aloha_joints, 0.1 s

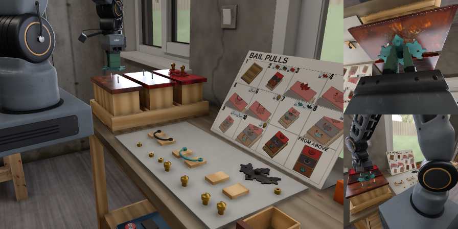R joints -30 14 122 0 44 37, 383 183 212, 0 0 -100, 12 99 0, 15. Torso joints 581. Base. Camera -81 -795 376, 56 76 -32, 80 -60 0
[-0.516, 0.251, 2.130, -0.005, 0.762, 0.637, 0.16, 0.581, 0.000, 0.000, 0.000]

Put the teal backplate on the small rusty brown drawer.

[-0.517, 0.262, 2.134, -0.005, 0.746, 0.638, 0.00, 0.581, 0.000, 0.000, 0.000]
